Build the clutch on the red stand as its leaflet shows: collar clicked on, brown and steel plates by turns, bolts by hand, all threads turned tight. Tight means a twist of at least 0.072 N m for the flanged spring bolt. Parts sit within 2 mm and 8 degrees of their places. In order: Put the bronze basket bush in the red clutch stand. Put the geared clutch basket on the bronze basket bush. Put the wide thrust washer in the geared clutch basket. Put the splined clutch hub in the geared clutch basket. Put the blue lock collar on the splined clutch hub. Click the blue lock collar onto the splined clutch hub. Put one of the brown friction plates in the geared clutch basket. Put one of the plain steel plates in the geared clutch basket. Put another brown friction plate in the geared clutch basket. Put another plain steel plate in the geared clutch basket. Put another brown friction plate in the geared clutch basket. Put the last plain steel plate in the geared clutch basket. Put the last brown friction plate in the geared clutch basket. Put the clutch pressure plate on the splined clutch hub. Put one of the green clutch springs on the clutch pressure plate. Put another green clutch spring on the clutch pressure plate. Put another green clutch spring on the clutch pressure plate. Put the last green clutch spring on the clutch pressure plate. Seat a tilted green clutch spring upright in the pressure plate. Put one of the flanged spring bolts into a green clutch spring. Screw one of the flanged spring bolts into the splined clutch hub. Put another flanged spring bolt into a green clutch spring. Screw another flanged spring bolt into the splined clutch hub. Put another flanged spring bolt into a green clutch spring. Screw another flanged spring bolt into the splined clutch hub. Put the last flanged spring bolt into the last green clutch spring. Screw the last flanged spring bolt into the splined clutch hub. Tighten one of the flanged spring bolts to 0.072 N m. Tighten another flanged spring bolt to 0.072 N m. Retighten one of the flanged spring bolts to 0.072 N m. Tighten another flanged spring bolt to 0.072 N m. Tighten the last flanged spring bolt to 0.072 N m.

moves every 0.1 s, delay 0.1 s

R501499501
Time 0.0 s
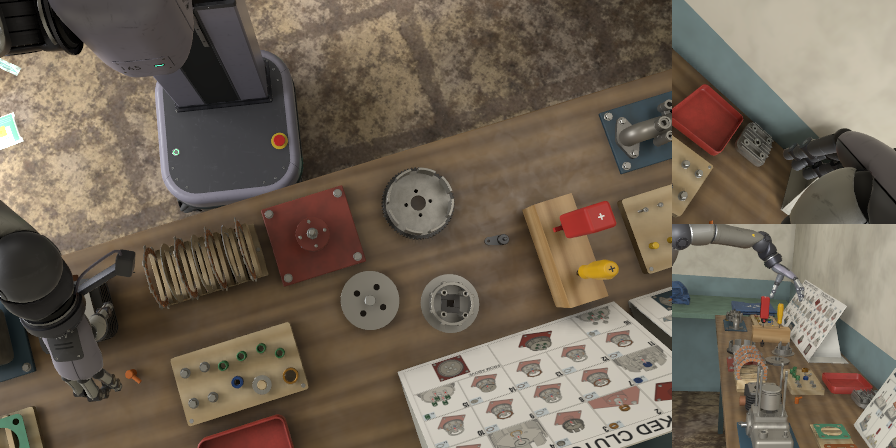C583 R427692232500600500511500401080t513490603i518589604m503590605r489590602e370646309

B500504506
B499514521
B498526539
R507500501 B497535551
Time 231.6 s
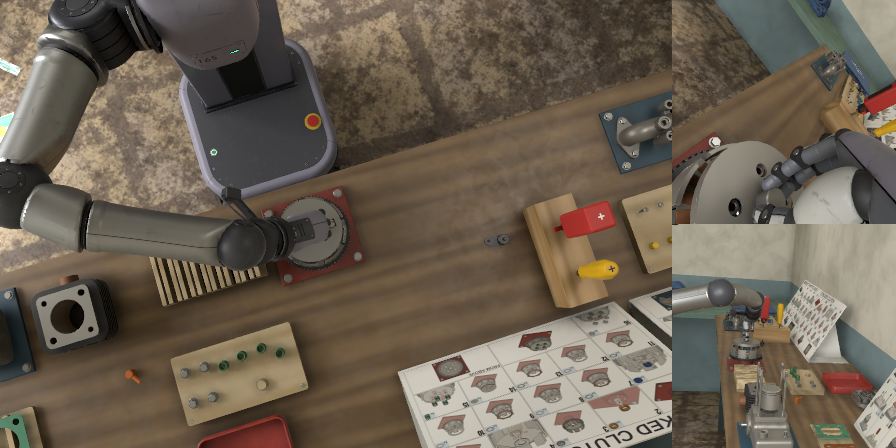C583 R488749277500600501595500532011t513526605i520548605m505552605r492536547e396689281

R500511501
R500510501
R500506501
hold
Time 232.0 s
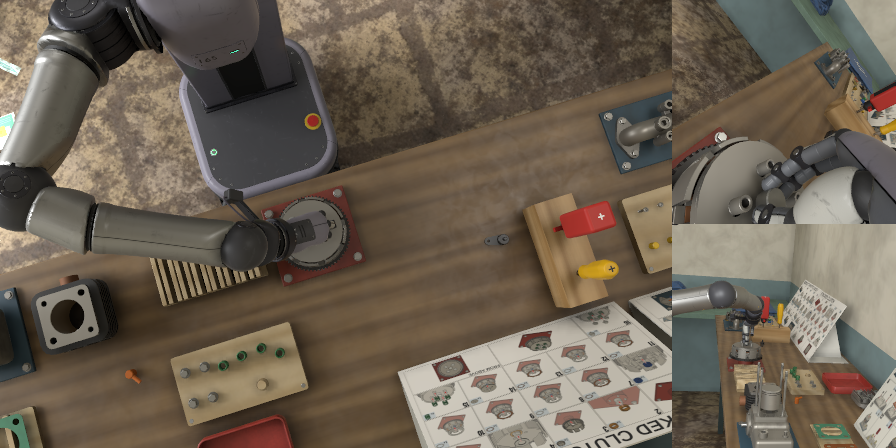C583 R488753277500600501595500532011t513526605i520548605m505552605r492536547e396691281

hold
R501492501
R501482501
R501471501
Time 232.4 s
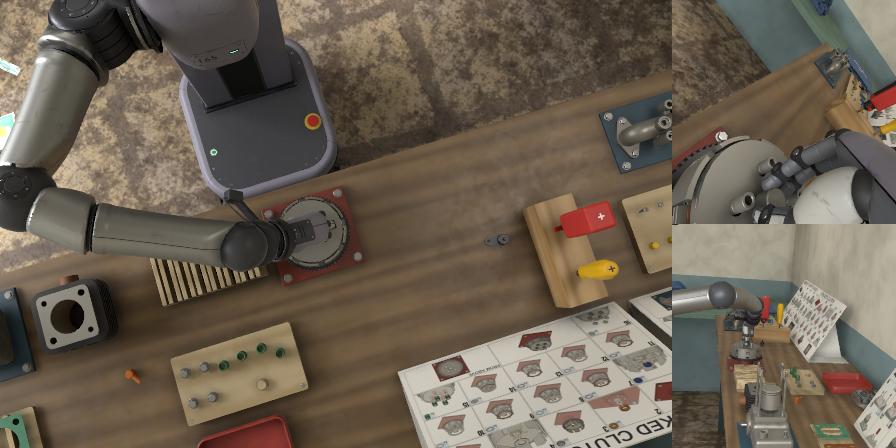C583 R488753277500600501595500532011t513526605i520548605m505552605r492536547e396691281

R501468501
R501476501
hold
hold
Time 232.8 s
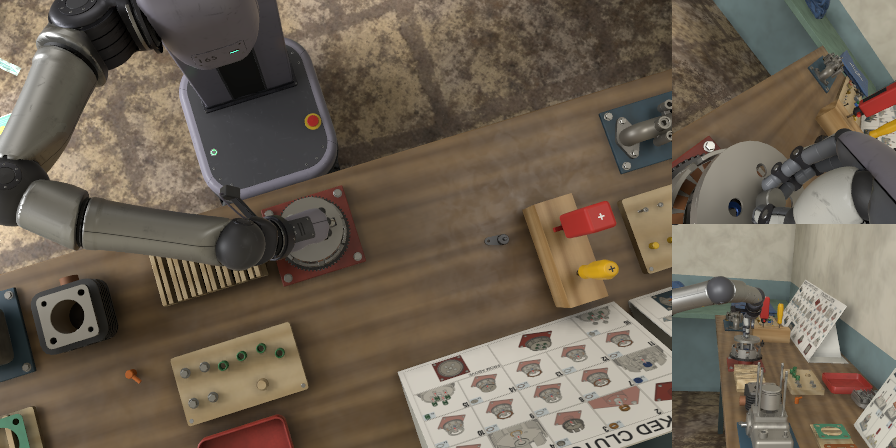C583 R488744277500600500595500532011t513526605i520548605m505552605r492536547e396687282

hold
hold
R499503501500499500500
R499506501500497499500
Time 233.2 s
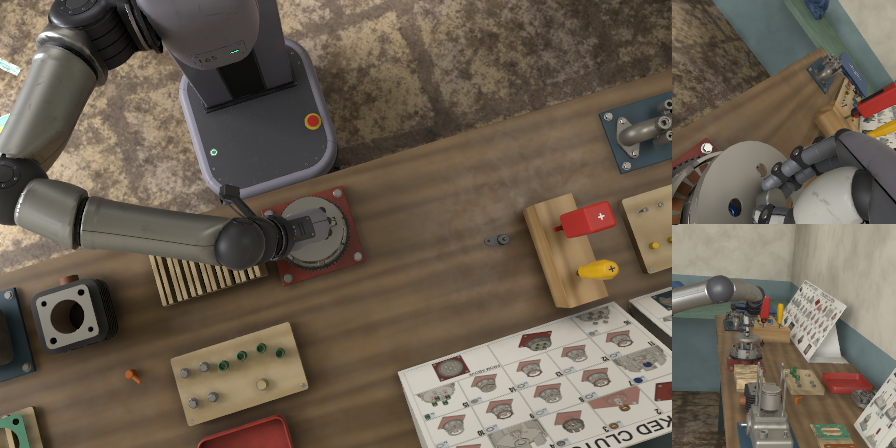C583 R488743277500600500595500532011t513526605i520548605m505552605r492536547e396687282

R499508501
R500508501
R500507501
R500507501
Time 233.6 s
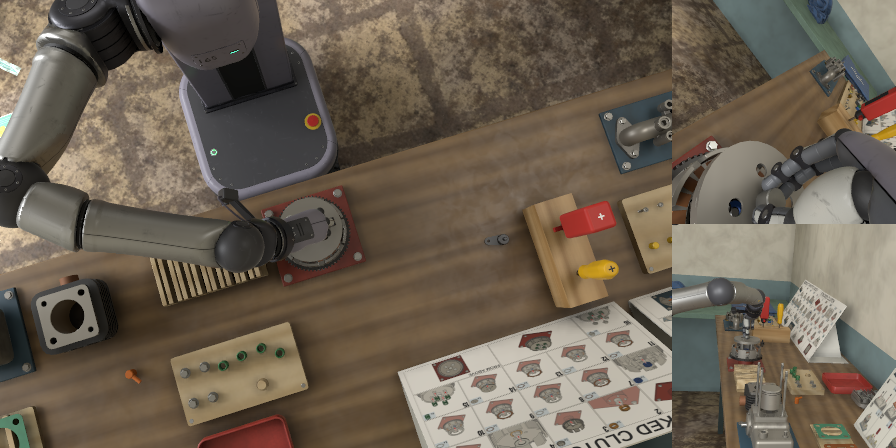C583 R488746277501600501594499535011t513526605i520548605m505552605r492536547e395688282

R500508501
R501510501
R501512501
R501513501
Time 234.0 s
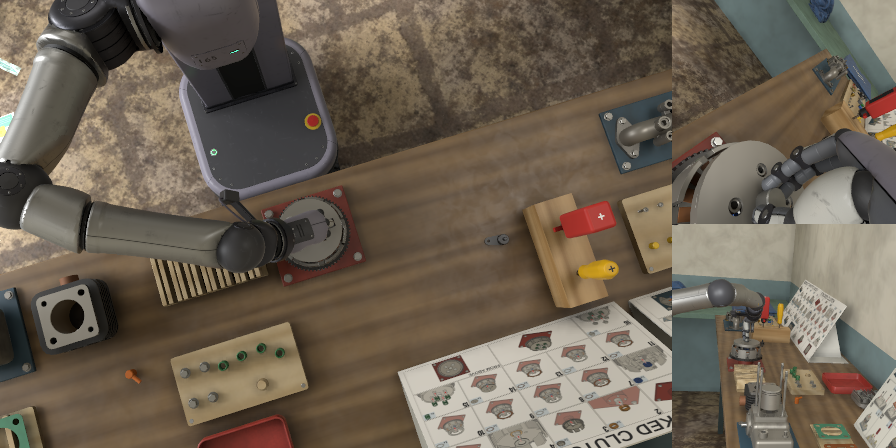C583 R487750277501600501594499535011t513526605i520548605m505552605r492536547e396690281

R500512501e501509497
R500509501
R500505501
hold
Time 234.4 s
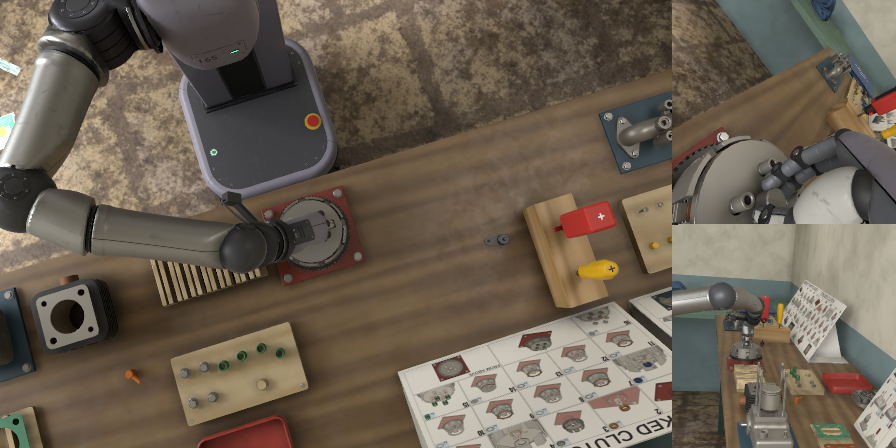C583 R488753277501600501594499535011t513526605i520548605m505552605r492536547e396692281

hold
hold
R500502501t500513496i499494498m500492497
Rt500505499i499498499m500497499
Rt500499500i500501500m500501500
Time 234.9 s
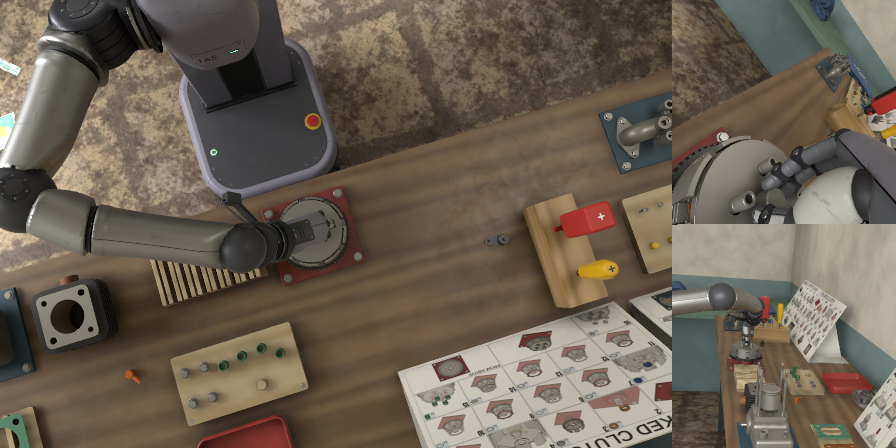C583 R488754277501600501594498534011t513526605i520548605m505552605r492536547e396692281

Rt500498500i500502500m500502500
Rt500497500i500504500m500503500
Rt500496500i500505500m500504500
Rt500495500i500511500m500506500r500499504
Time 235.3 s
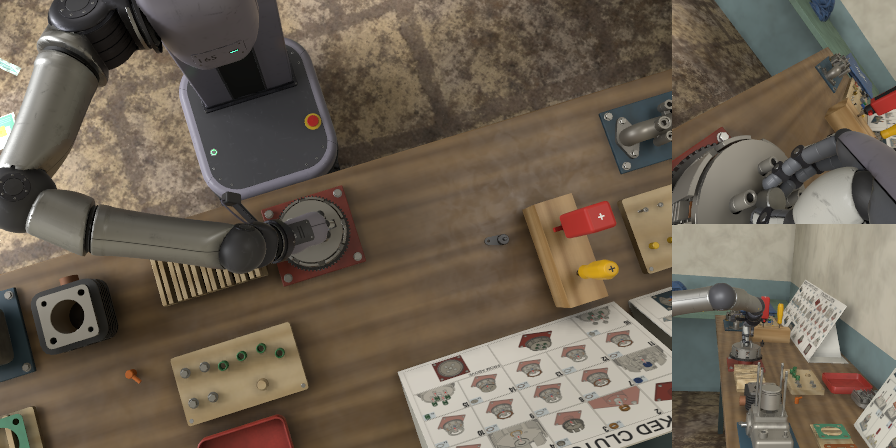C583 R487754277502600501594498534016t513523605i520549605m505555606r492536547e396693281

Ri500512500
Rt500499499i500512500m501502499r500500505
Ri501511501r500499505
R501498502
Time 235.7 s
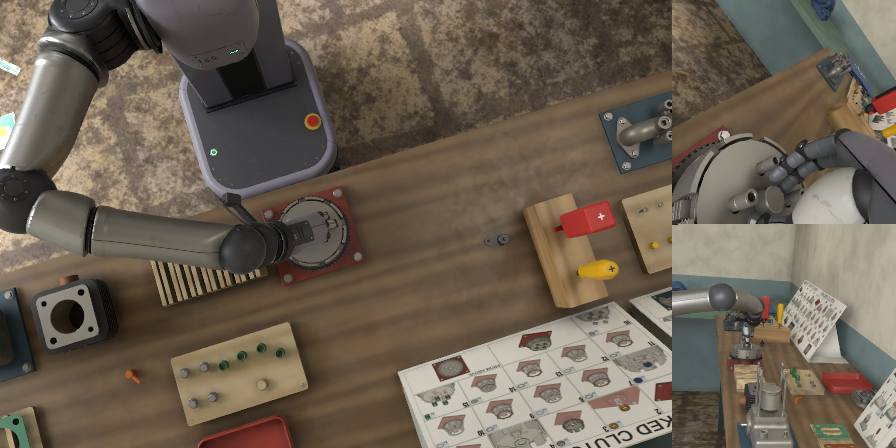C583 R487754277501600501594499534027t512520604i519560605m505560605r492535552e396693280

R500487502m500499500r500499503
R500475502i501501500
R501466502i501499500
R501465502i501496500
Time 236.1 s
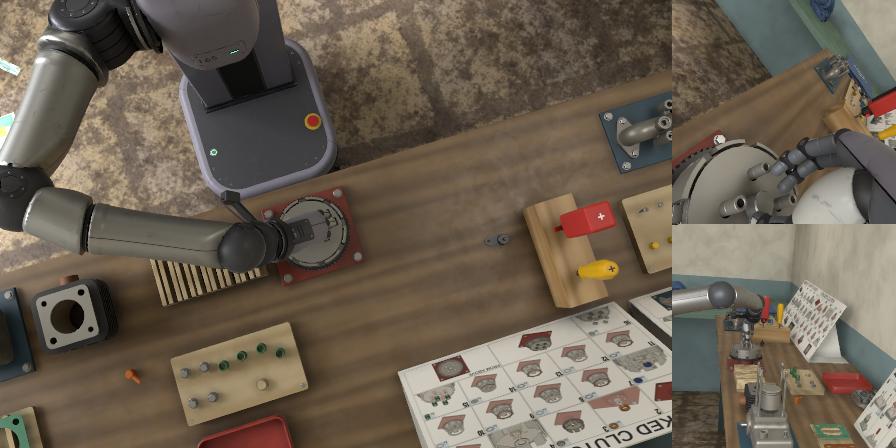C583 R487749277501600501594499535029t513520604i520565605m505559605r492534555e396691281

R501476501i500495500
R501487500i500495500
Rt500500501i499497500
hold
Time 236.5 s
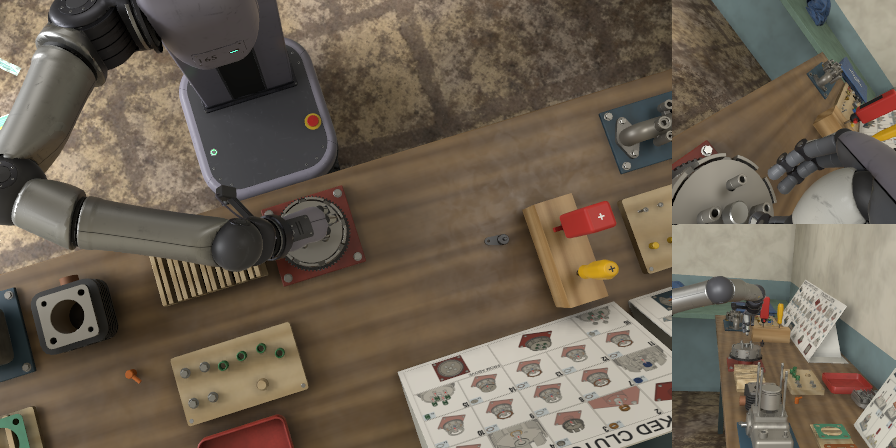C583 R488742277501600501594499535026t513520604i520560605m505558605r492534555e395687282

hold
hold
R495507481
R489514460500501500500
R484519444
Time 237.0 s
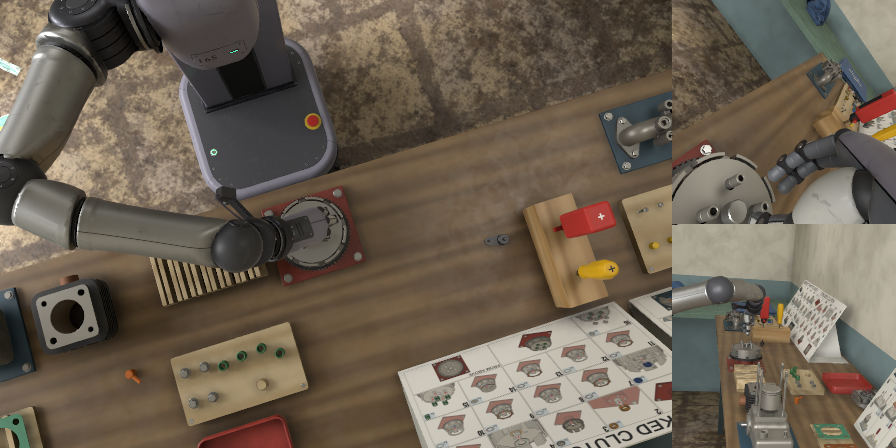C583 R487742276501600501594499535026t513520605i520559605m505558605r492534555e395688282

R483520439499502501500
R483520439e509525492
R484520440499502501500
R483520440
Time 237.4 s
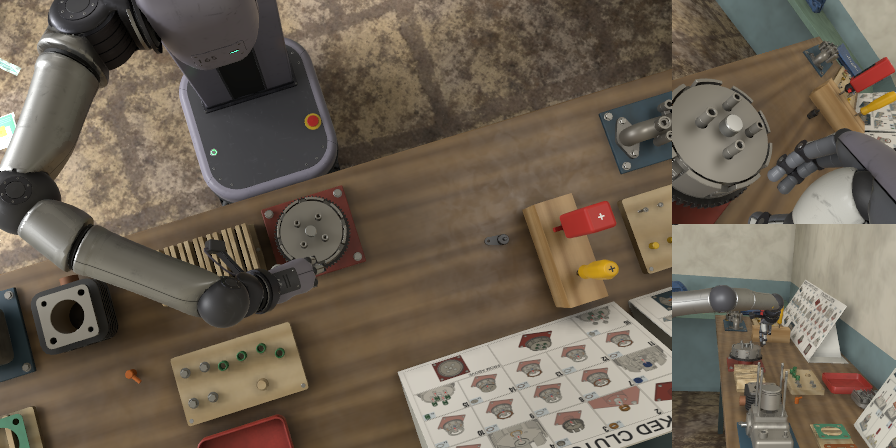C583 R482749255501600501594499533026t513520605i520559605m505558605r492534555e396695280

R483520440499502500500
R485519443
R486518446499502501500
R489513460
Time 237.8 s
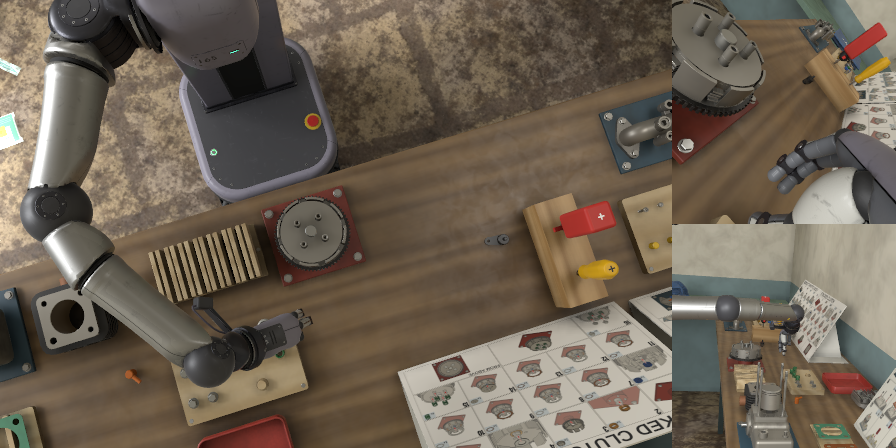C583 R477756234501600501595499532026t513520605i520559605m505558605r492534555e405704277

R494507478
R498501492
hold
hold
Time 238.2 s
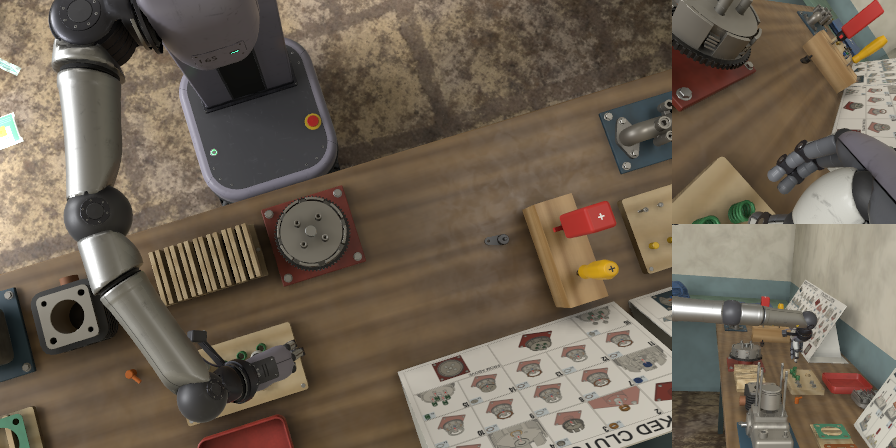C583 R474760224500600500595500531026t513520605i520559605m505558605r492534555e415709277

hold
R500511500
R500522500
R500526500
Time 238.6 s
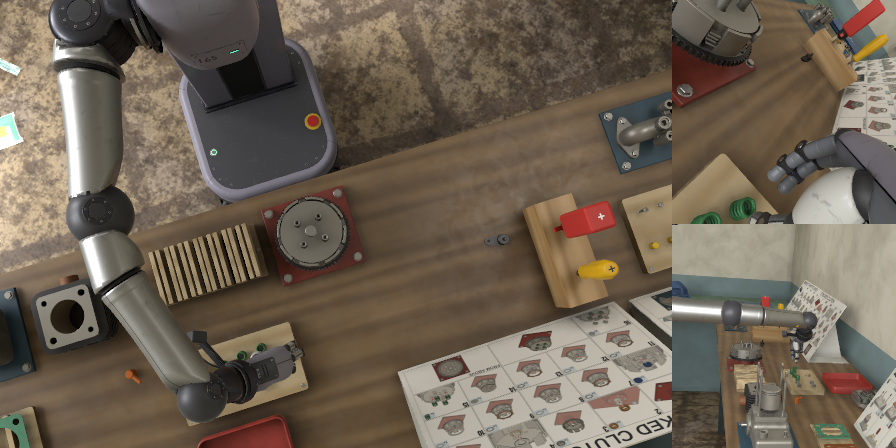C583 R474761224500600500595500530026t513520605i520559605m505558605r492534555e416709277

R501521500
R501511501
hold
R500500501
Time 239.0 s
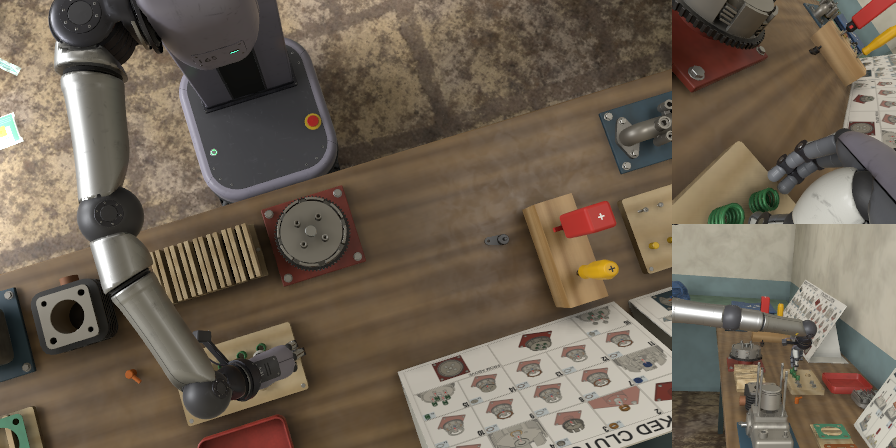C583 R474768223500600500595500530026t513520605i520559605m505558605r492534555e418713277

Rt500505500i500496500m500496500
Rt500506500i500495500
Rt500506500i500495500m500495500
Rt500506500i500495500m500495500
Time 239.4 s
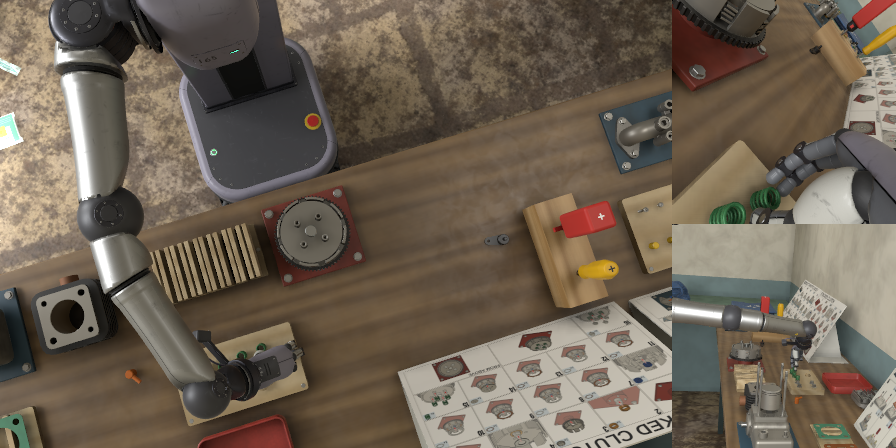C583 R474768223500600500595500530018t513524605i520555605m505555605r492534555e418713277

Rt500506500i500495500m500495500
Rt500506500i500495500m500495500
Rt500502499i500499500m500499500
Rt501507498i500497499m500498499r500500499
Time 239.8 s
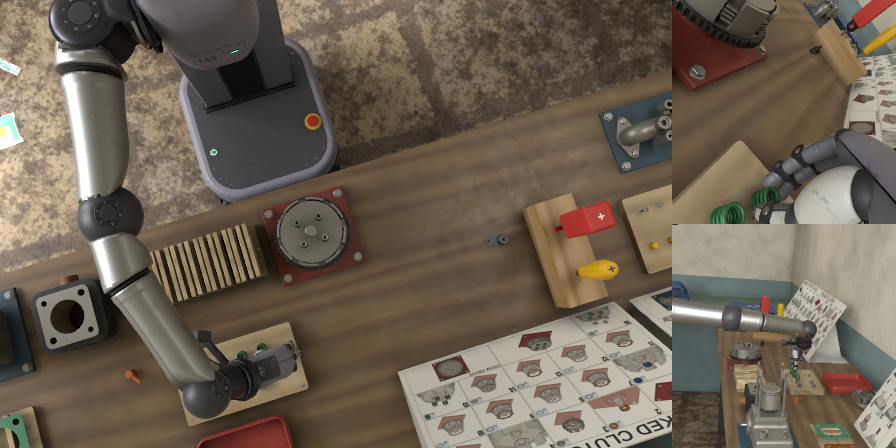C583 R474768223500600500595500530011t513528606i520551606m505551606r492534555e418713277

Rt501509496i499497498m500497498r500500497
Rt501509497
Ri499495498m500495498
Rr500500498
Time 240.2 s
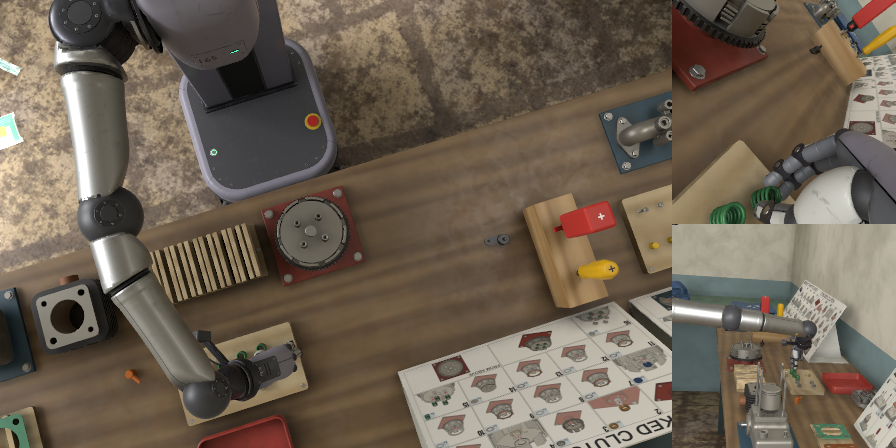C583 R474768223500600500595500530009t513529604i520552605m505552605r492534553e418713277

Rt500508498r500500498
hold
Rr500500498
R502491504
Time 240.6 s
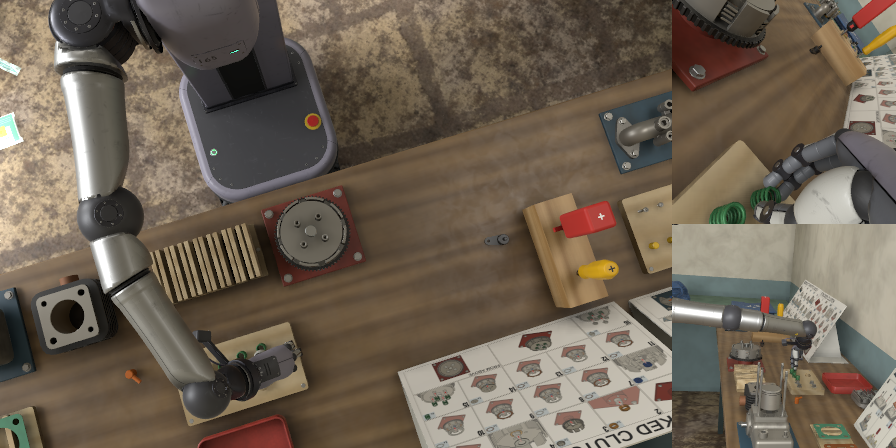C583 R474768223500600500595500530009t513529605i520551605m506551605r492534551e418713277

R505476511
R509465522i499496499r500501499
R514462535e466471501
R519468546e465475504
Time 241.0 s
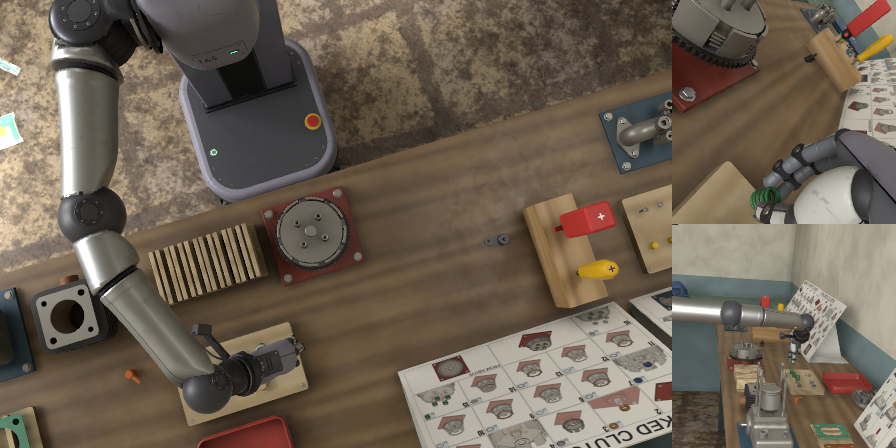C583 R475761227499600500595501530009t513529605i520551605m506551605r492535549e413708277

R522478553
R524485556
R525488558
R524487558
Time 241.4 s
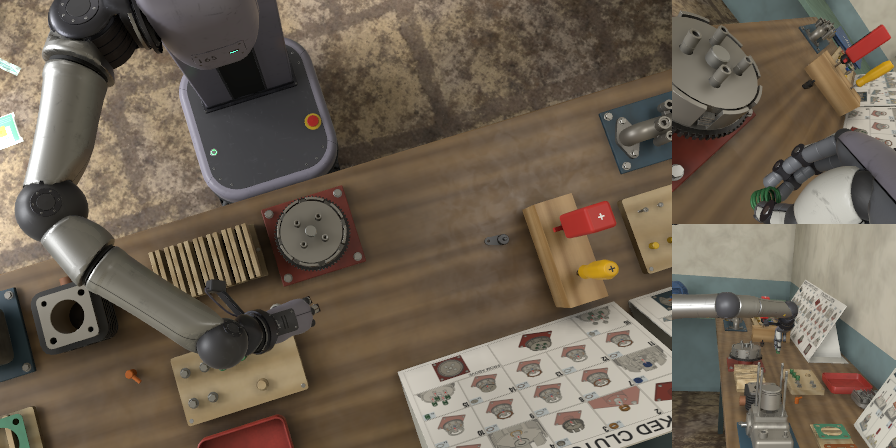C583 R482753245499600499595501530009t513529605i520551605m506551605r492535549e403700278

R524484557
R523482556
R524481556
R519484546
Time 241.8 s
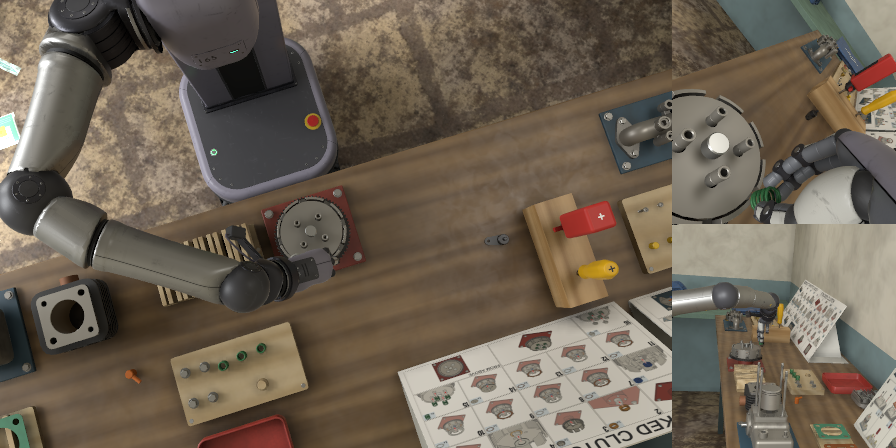C583 R490748264499600499595501530009t513529605i520551605m506551605r492535549e401692280

R512490528e502491503
hold
R501499503
hold
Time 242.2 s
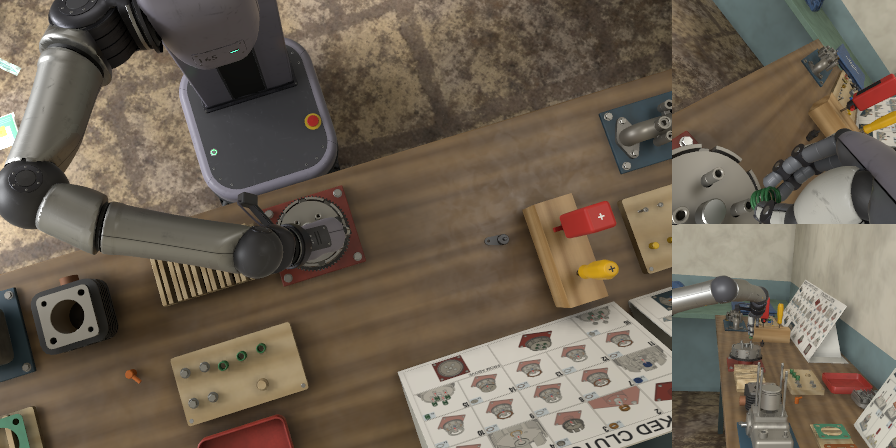C583 R494745274500600500595501530009t513529605i520551605m506551605r492535549e402687281

hold
R500501501500500499500
R500503500
R500505500
R500506500
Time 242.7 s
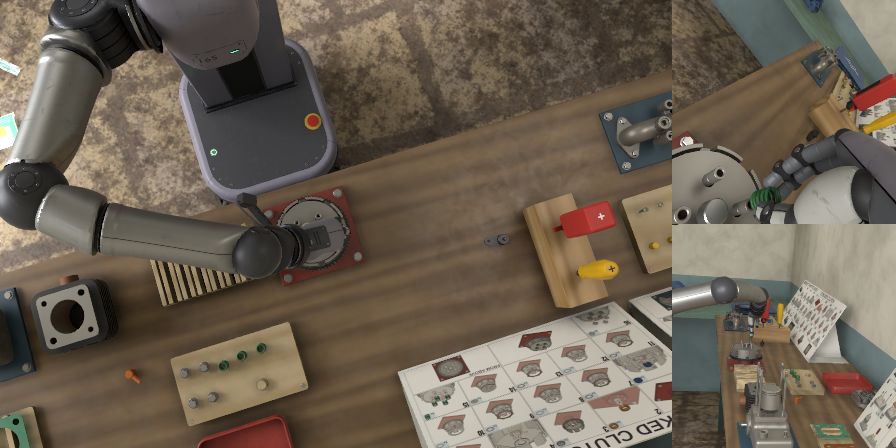C583 R494745274500600500595500530009t513529605i520551605m506551605r492535549e402688281

R500505501
R500505501
R500504501
R501504501
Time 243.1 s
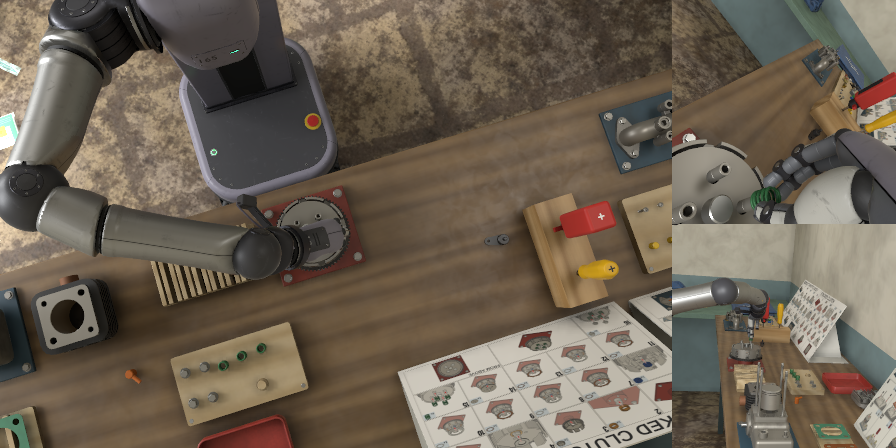C583 R494747273500600500595500530009t513529605i520551605m506551605r492535549e401689281

R501505501
R501507501
R500510501
R500511501
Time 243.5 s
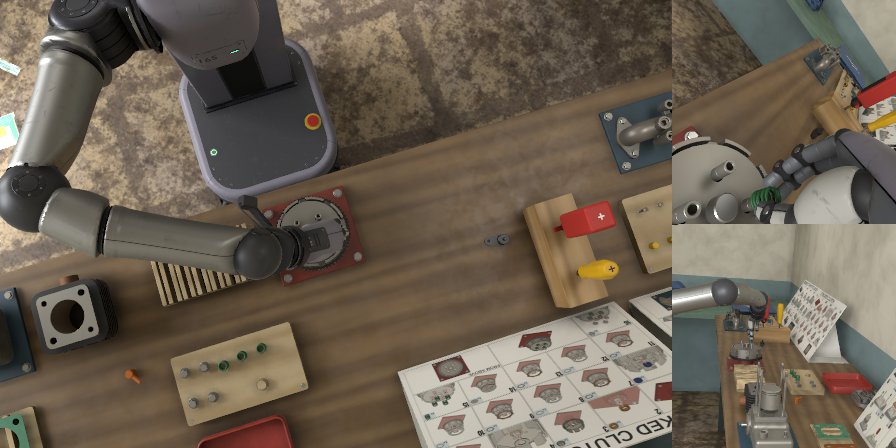C583 R494749273500600500595500530009t513529605i520551605m506551605r492535549e402690280

hold
R501504501
hold
hold
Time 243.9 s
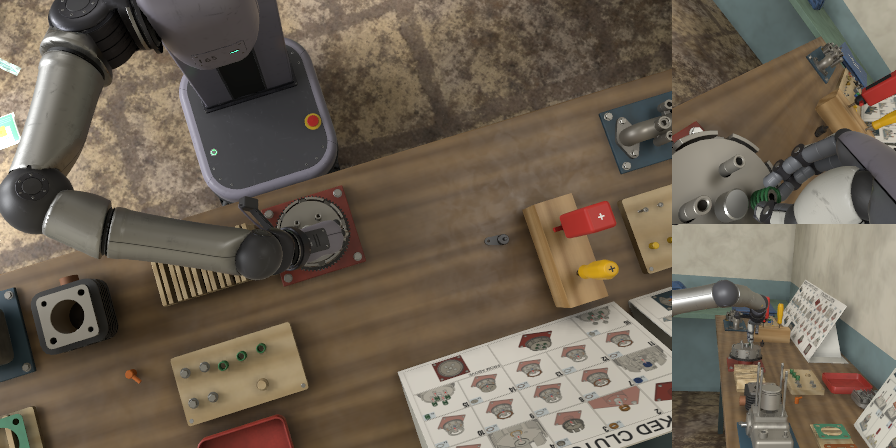C583 R494752273501600500595500530009t513529605i520551605m506551605r492535549e402691280

hold
Rt501507498i500497499m500496498
Rt500502500i500499500m500499500
Rt500499500i500501500m500501500
Rt500498500i500502500m500502500
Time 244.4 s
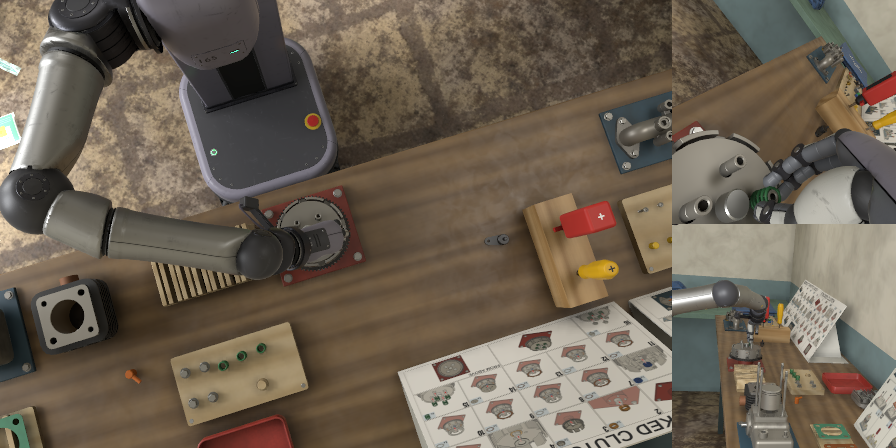C583 R494752273500600500595500530010t513529605i520551605m506551605r492535549e402691280

Rt500497500i500504500m500504500
Rt500496500i500505500m500505500
Rt500494500i500505500m500505500r500499503
Rt500496499i500502500m500502500r500499504
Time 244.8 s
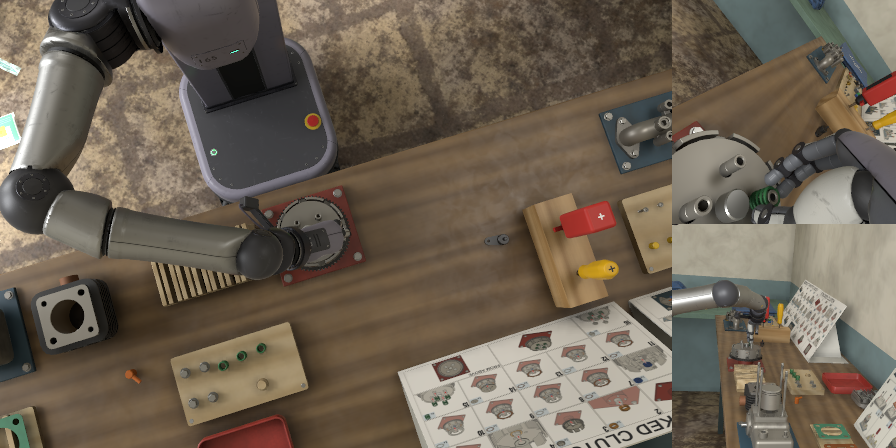C583 R494752273500600500595500530017t513525605i520555605m506555605r492535549e402691280

Rr500499505
Rr500500504
R500497501
R500489501
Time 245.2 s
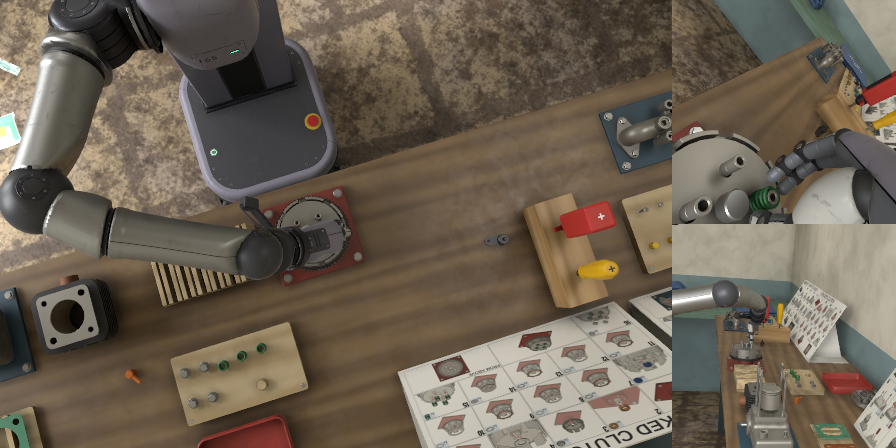C583 R494752273500600500595500530023t513522604i520557605m506557605r492534554e402691280

R498481498500501500500t500498500i500502500m500502500
R489486482500508500500
R479498465500515500500
R471509452500521500500
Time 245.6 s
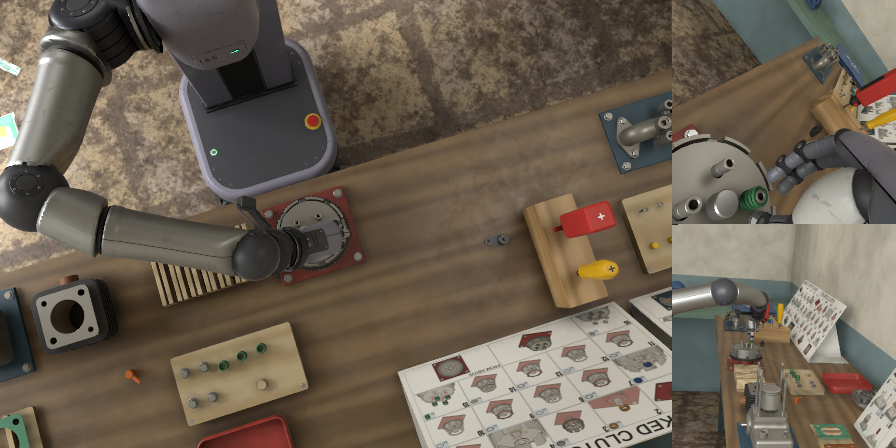C583 R493748272500600500596500528025t513520604i520558605m506558605r492534555e401689281

R468513447500523500500
R467513446500523501500e482508502
R467513446500523501500
R467513447500523500500
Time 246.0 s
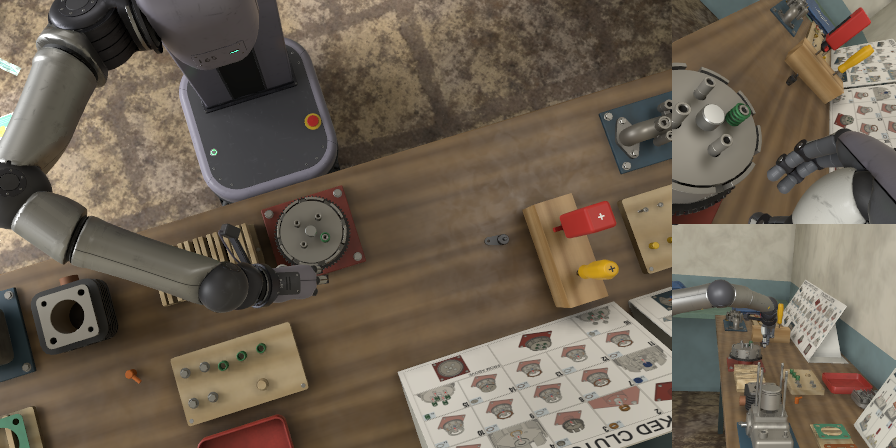C583 R482752254500600500600500502026t512520604i520559605m506559605r492534555e394690282

R467514447499524500500
R467514447499523500500
R468514449499522501500
R478509465499516500500
